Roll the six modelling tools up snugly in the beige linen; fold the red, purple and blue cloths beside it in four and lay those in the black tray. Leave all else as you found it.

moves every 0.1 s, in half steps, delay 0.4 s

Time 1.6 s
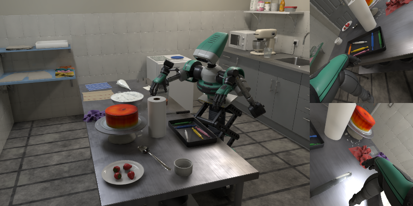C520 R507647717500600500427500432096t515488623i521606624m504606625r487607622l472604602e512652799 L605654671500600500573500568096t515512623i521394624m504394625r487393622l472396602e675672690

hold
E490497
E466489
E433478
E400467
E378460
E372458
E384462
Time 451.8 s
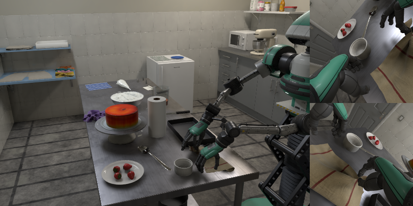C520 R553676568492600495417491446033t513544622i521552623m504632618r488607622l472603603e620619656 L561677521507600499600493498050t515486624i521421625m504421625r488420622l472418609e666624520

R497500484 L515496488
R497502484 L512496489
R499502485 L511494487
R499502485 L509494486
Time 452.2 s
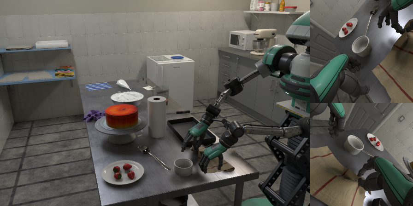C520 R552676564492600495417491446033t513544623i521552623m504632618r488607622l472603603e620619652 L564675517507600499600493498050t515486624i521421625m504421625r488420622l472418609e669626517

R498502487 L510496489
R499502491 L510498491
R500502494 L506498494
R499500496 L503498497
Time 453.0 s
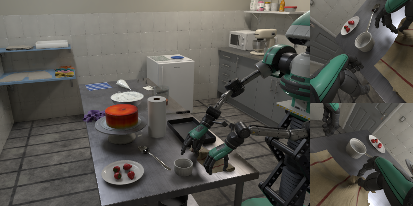C520 R551677559492600495417491446033t513544623i521552623m504632618r488607622l472603603e620618646 L568674513507600499600493498050t515486624i521421625m504421625r488420622l472418609e673627514

Rt503485502i500510501m500473509r500470501l500485506
R502500501t503470501i499524502m500441507r499472502l501472506
R503500503t503469500i498529501r499478500
R505498504t500486500i499514501r500489498l500487500
R505498504t499501500i501500500
R506496502i501494501
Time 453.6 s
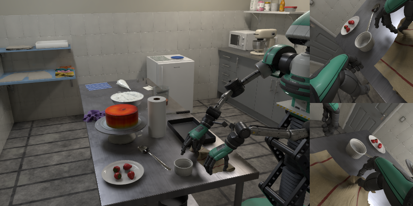C520 R551677558492600495417491446034t515537624i521556623m504616625r488590624l472594607e620619646 L568674513507600499600493498050t515486624i521421625m504421625r488420622l472418609e673627514

R506496502
R506496502t500502500
R508498503
R505498504
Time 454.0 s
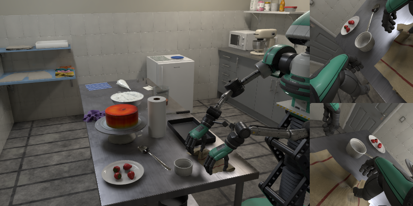C520 R552677559492600495417491446039t515519624i521574625m504573625r487573622l473575610e620619647 L568674513507600499600493498050t515486624i521421625m504421625r488420622l472418609e673627514

R503498503
hold
hold
hold
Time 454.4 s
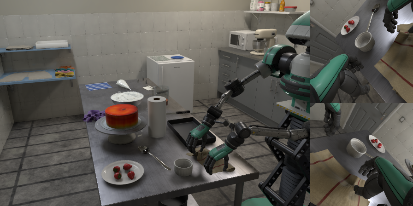C520 R553676560492600495417491446037t515521624i521572626m504573625r487573622l472575610e620619649 L568674513507600499600493498050t515486624i521421625m504421625r488420622l472418609e673627514

R500494500t500494500i500506500m500506500r500506500l500506500 L500498506500498500500t500494500i500505500m500506500r500506500l500506500
R500486500t500489500i500512500m500511500r500511500l501509500 L499498515499496502500t500489500i500511500m500511500r500511500l500511500
R499478502t500484500i500516500m500516500r500514500l501512500 L500498525501492504500t500488500i500512500m500512500r500512500l500512500
R499474504t500483501i500517500m500517500r500517500l500516497 L500498532501490504500t500489500i500512500m500512500r500512500l500512500
R502474513t500486500i500513499m500513500r500513500l499513496 L499502534501490504500t500490500i500511500m500511500r500511500l501511500
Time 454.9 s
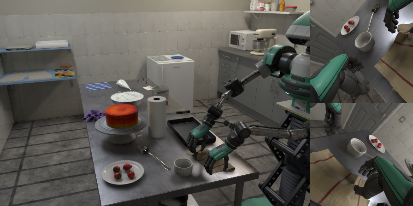C520 R554676560492600495417491446037t515521624i521572626m504573625r487573622l472575610e620619649 L568674513507600499600493498050t515486624i521421625m504421625r488420622l472418609e673627514

R505474523501498498500t500492500r500508500 L496504535501490504500t500491500i500505500m500505500r500506500l501506500
R505478534501496496500 L494508534499492504500t500496500i500505500m500504500r500504500l500504500e502506507
R505478540504496495500 L494510534499492504500t500500499i500501500m500501500e498500499
R504480542504496495500 L494512530499494504500t500495498i500504499m500503499l500501500e499500502
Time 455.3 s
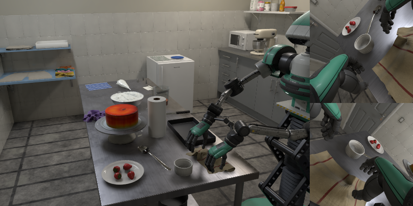C520 R553671560492600495417491446075t515502625i521592626m504592626r487592622l473593608e619618651 L568673518504600500600496504022t515472625i521435625m504436625r488435622l472433609e674630517

R503482539 L494512530501494504500t500498500i500501500m500501500e496498505
R504488531501498496500 L497516522t500497500i500502500m500501500e497496501
R505492523501498496500 L499516510t501493498i500504499m500502499e497496497
R504492518501496498500 L499518504t500501500i500499500m499500500e498500499
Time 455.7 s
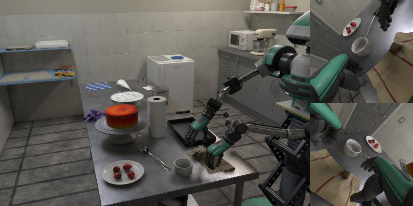C520 R555667568494600497418493444084t515497625i521596625m504596626r487596622l472597606e619616659 L566675525501600500599499510011t515467624i521441625m504441625r488441622l472439609e674631518

R502494518503498499500 L499516502i500498500m500499500e499502502
R502494513 L499512502
R501494509501498498500 L500508500t500502501
L500506500
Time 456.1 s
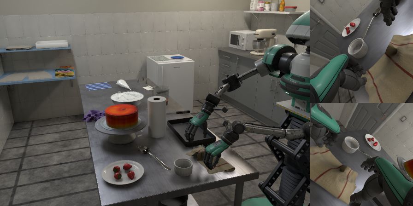C520 R555664574496600497419495442084t515497625i521596625m504596626r487596622l472597606e619615664 L566679529500600500599500512002t516461623i521444625m504443625r488441622l472439609e674630518

L500502500
hold
L500498500500498500500
hold
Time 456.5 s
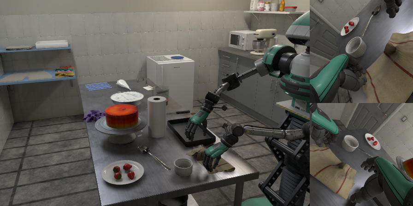C520 R556663576497600498420497441084t515497625i521596625m504596626r487596622l472597606e619614666 L565681529500600500599500512008t515465624i521441625m504441625r488441622l472439609e673630518

hold
hold
L502502501
L504506501
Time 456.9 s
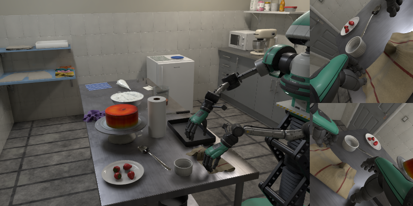C520 R556663576497600498420497441084t515497625i521596625m504596626r487596622l472597606e619614666 L565681529500600500599500513009t515465624i521441625m504441625r488441622l472439609e673630519

L504506501
L502506501
L500506500
L500508500
L500508500
L501508498
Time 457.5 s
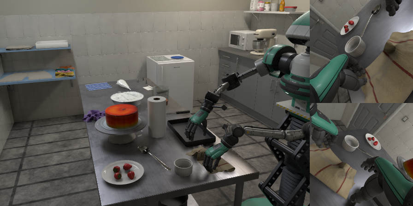C520 R556663576497600498420497441084t515497625i521596625m504596626r487596622l472597606e619614666 L566682529500600500599500513009t515465624i521441625m504441625r488441622l472439609e674631519

L500500500
hold
hold
hold
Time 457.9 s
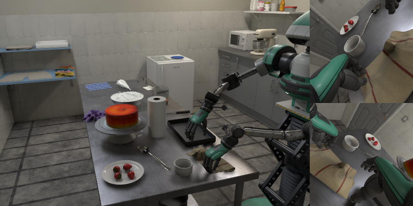C520 R556663576497600498420497441084t515497625i521596625m504596626r487596622l472597606e619614666 L566684529500600500599500513009t515465624i521441625m504441625r488441622l472439609e674631519

hold
hold
hold
L501500498
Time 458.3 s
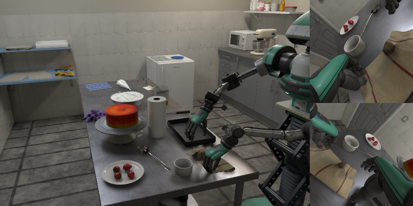C520 R556663576497600498420497441084t515497625i521596625m504596626r487596622l472597606e619614666 L566683529500600500599500513008t515465624i521441625m504441625r488441622l472439609e674631519

L503500497t499500500
L506502494
L508502490
L509504486
L509504486
L509504486
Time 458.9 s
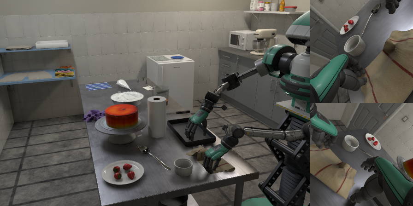C520 R556663576497600498420497441084t515497625i521596625m504596626r487596622l472597606e619614666 L566683529500600500599500513008t515464624i521441625m504441625r488441622l472439609e674631519

L509504486t500502501i500500501
L510504484
L512504485
L511504487t499502500
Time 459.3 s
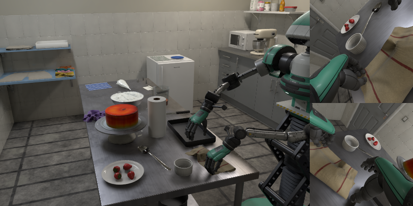C520 R556663576497600498420497441084t515497625i521596625m504596626r487596622l472597606e619614666 L568684526500600500599500513007t515463624i521442625m504441625r488441622l472439609e676631517

L508504488
L508504490
hold
hold
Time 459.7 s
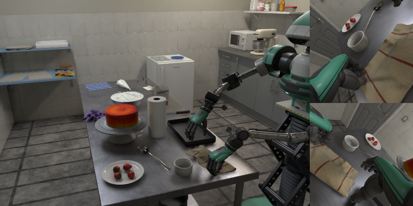C520 R556663576497600498420497441084t515497625i521596625m504596626r487596622l472597606e619614666 L570683524500600500599500513008t515465625i521442626m504441625r488441622l472439609e678632515

Lt499500500
hold
Li499499499
hold
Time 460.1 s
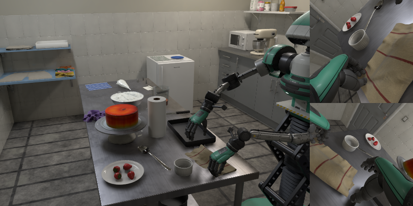C520 R556663576497600498420497441084t515497625i521596625m504596626r487596622l472597606e619614666 L570683522500600500599500513009t515466624i521442626m504441625r488441622l472439609e679632514

Rt500499500i500501501m500501500r500501500 L500502500t499505500i500493499m500495500r500495500l500495500
R501500498 L500500500t499513500i500489500m500490500r500492499l500489500
L499494497t500518500i501487501m500487500r500492499l500488500
R504500495 L501486498t500517500r500491500l500491500
R507500492 L501478496500502500500t500508499
R510500489 L505474491499504502500t500499500i500499500
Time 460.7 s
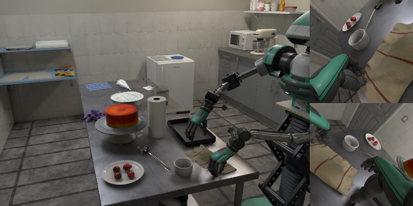C520 R556663576497600498420497441086t515496625i521598626m504597626r487597622l472597606e619614666 L571684522500600500599500513018t514469624i521436625m504437625r488437622l472434609e679632514

R512502485500502500500 L510470482499506502500t501495500
R516504478 L517468474501510503500
R521506471501504498500 L523464464501516504500
R527508465501506498500 L532462452500520506500
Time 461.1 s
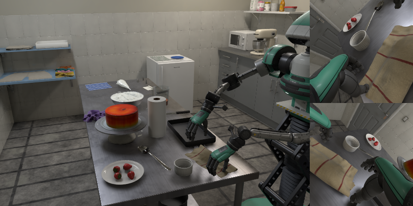C520 R557664575497600498420497441086t515496625i521598626m504597626r487597622l472597606e619614665 L571680521500600500599500512041t514483624i521427626m504427625r488428622l472425609e680632513

R529508459503506499500 L537464447499522508500
R530510457503506499500 L540468446502524507500
R528512457501506498500 L541470449502522507500
R525516454501508498500 L544474452502522507500
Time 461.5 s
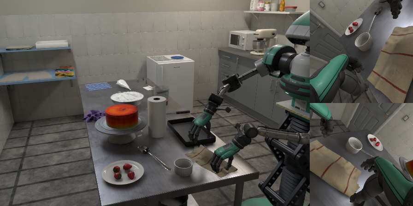C520 R561665569498600498418498443086t515496625i521598626m504597626r487597622l472597606e619616661 L576673514496600500600504501037t515479624i521428625m504427625r488428622l472425609e686631505

R523516453 L545478456502520507500
R523518457500506500500 L542482459502516505500
R521520465 L537486466502514505500
R516524474500504500500 L532488475501510503500
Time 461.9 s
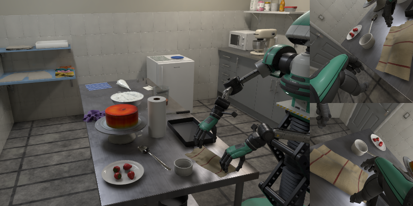C520 R567668560500600499415499447086t515496625i521598626m504597626r487597622l472597606e620619653 L584666503491600501598509485036t515479624i521428625m504427625r488428622l472425609e696628496

R510524484 L526492481500506500500
R507522492e501502490 L518496490500504500500
R503518497500500500500 L511498493
R501512498 L506498496
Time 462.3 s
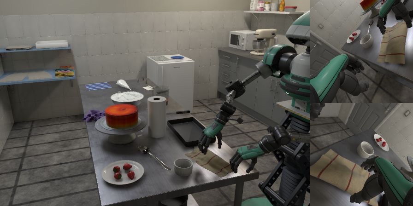C520 R571672552500600500413500450086t515496625i521598626m504597626r487597622l472597606e622621645 L592663496487599503596514475036t515479624i521428625m504427625r488428622l472425609e704625491

hold
R500502500 L502500501
hold
hold
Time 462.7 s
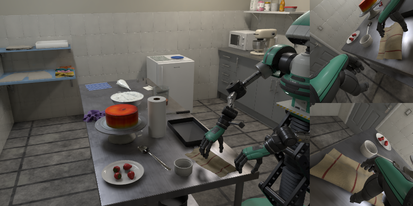C520 R572676551500600500413500450086t515496625i521598626m504597626r487597622l472597606e622622644 L595662494487599503595514473036t515479624i521428625m504427625r488428622l472425609e707624489

hold
R502502501
R503508499500498500500
R503514499
R500520500500498500500
R500522500500496500500
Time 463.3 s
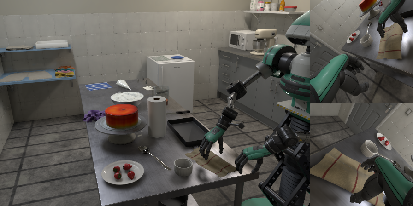C520 R572676551500600500413500450086t515496625i521598626m504597626r487597622l472597606e622622644 L595662494487599503595514473036t515479624i521428625m504427625r488428622l472425609e707624489

R502520501
R502516501500498500500
R500512500500498500500
hold
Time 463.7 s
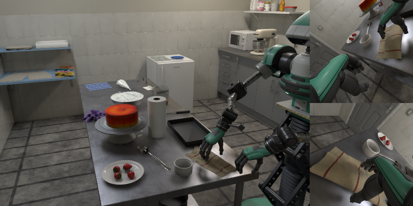C520 R572680551500600500414500449086t515496625i521598626m504597626r487597622l472597606e623623643 L595662494487599503595514473036t515479624i521428625m504427625r488428622l472425609e707624489

hold
hold
hold
Rt500505500i500496500m500495500r500495500l500495502
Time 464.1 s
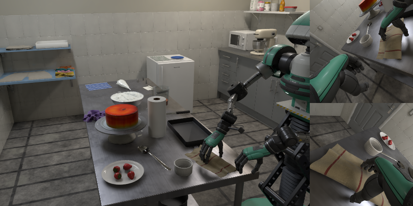C520 R572683551500600500415500447086t515496625i521598626m504597626r487597622l472597606e624623643 L595662494487599503595514473036t515479624i521428625m504427625r488428622l472425609e707624489

Rt500510500i500491500m500489500r500489500l500490503
Rt500511500i500490500m500488500r500489500l500489502
Rt500510500i500491500m500488500r500489500l500488500
Rt500510500i500491500m500488500r500488500l500492499
Rt500510500i500491500m500488500r500488500l500491499
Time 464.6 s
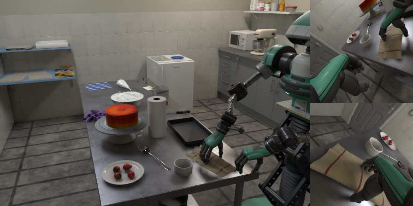C520 R572683551500600500415500447076t515501625i521593626m504592626r487592622l472590609e624623643 L595662495487599503595514473036t515479624i521428625m504427625r488428622l472425609e707624489

Rt500510500i500490500m500488500r500489500l500495500
Rt500498499i500489499m500499499r500494500l500495500
Rt500503499i500499499m500498498r500499500l500501500
Rt500510500i500498499m500497499r500499499l500501500
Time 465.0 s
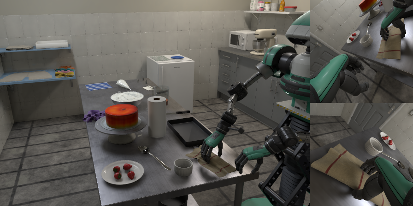C520 R572683551500600500415500447056t515509625i521581626m504579626r487576622l473576609e624623643 L595662495487599503595514473036t515479624i521428625m504427625r488428622l472425609e707624489

Rt500513500l500501500
Ri500497500
Rm500496499l500499500
hold
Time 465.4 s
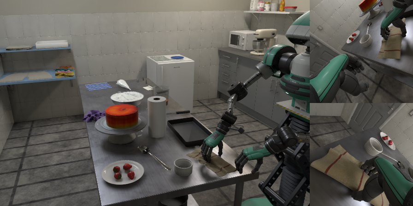C520 R572683551500600500415500447055t516508624i521578625m504577625r487574622l472575609e624623643 L595662494487599503595514473036t515479624i521428625m504427625r488428622l472425609e707624489

Ri500496499
hold
hold
Ri500496500
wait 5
